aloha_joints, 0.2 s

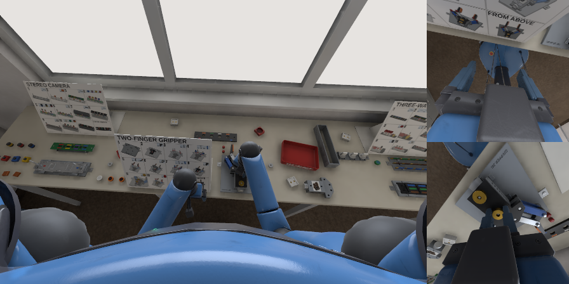R joints -15 -2 103 0 -101 -131, 412 -128 78, 0 0 -100, 56 83 0, 24. L joints -30 -19 124 0 -106 28, 283 98 111, 0 0 -100, -4 -100 0, 94. Torso joints 776. Base. Camera 98 2 886, 51 1 -86, 2 -100 0
[-0.525, -0.328, 2.173, 0.003, -1.843, 0.482, 1.00, -0.260, -0.033, 1.798, 0.000, -1.770, -2.282, 0.25, 0.776, 0.000, 0.000, 0.000]

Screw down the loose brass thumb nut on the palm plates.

[-0.526, -0.328, 2.173, 0.003, -1.843, 0.482, 1.00, -0.258, -0.033, 1.799, 0.002, -1.771, -1.786, 0.17, 0.776, 0.000, 0.000, 0.000]
